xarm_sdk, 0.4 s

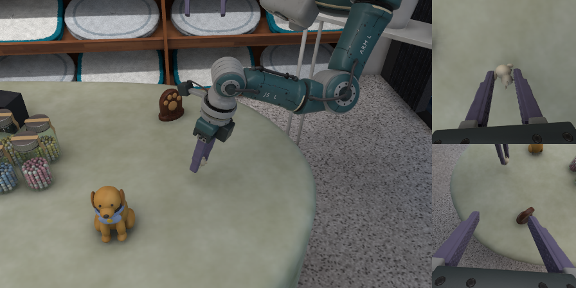R 336 -52 1067, 10 66 -74, 98 -19 -4, 80. L 387 296 863, 22 -11 -97, -60 -80 -4, 31. Camera 448 926 1430, -12 -77 -63, -99 13 2
right.set_servo_cartesian([336.3, -52.3, 1066.9, -176.7, -42.1, 76.9])
right.set_gripper_position(850)
left.set_servo_cartesian([386.8, 295.8, 862.5, -177.5, -14.1, -37.2])
left.set_gripper_position(324)

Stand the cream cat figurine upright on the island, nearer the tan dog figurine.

right.set_servo_cartesian([336.2, -52.3, 1066.6, -176.6, -42.0, 76.8])
left.set_servo_cartesian([378.1, 327.7, 864.1, -177.2, 0.3, -46.5])
left.set_gripper_position(166)
